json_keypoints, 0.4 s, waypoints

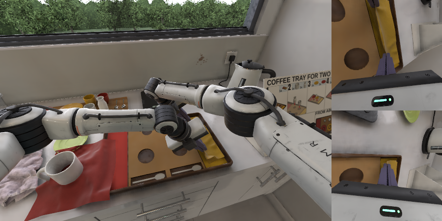R 622 -137 30, 19 -58 -79, 8 -79 60, 2. L 456 -166 29, 19 -58 -79, 8 -80 60, 2. Base. Head -3 39. Camera 156 -4 467, 78 -4 -63, -5 -100 0
{"right": {"points": [599.0, -66.5, 124.3, 620.8, -127.8, 22.9, 622.5, -145.2, 36.2]}, "left": {"points": [432.8, -96.6, 124.0, 456.4, -174.9, 35.6, 454.8, -157.6, 22.5]}, "base": [0.0, 0.0, 0.000], "head": [-0.053, 0.680]}

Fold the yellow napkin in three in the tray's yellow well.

{"right": {"points": [598.6, -66.9, 123.6, 620.2, -123.5, 18.6, 622.8, -150.4, 39.2]}, "left": {"points": [432.6, -96.9, 124.1, 456.6, -180.1, 39.3, 454.1, -153.2, 19.0]}}
